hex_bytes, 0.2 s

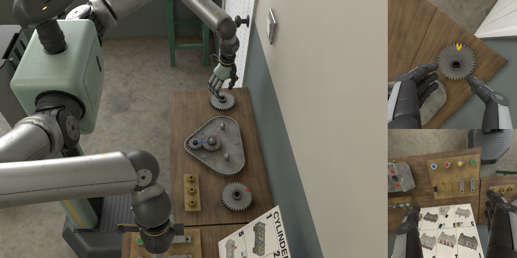R -85 810 275, 0 100 0, -2 0 100, 126, tips 0 -75 145, 23 74 147, 0 74 147, -23 74 147. L 117 1004 1016, -4 100 -2, 85 5 52, 57, tips 0 38 145, 23 -36 147, 0 -36 147, -23 -36 147. Base. Camera 1093, -1 78 62, 100 1 0

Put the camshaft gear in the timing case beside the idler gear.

8008067FD80080080000080080080080080080080080080080080080083D84686180A8068908EC800800800800800800800800800800800800800800800
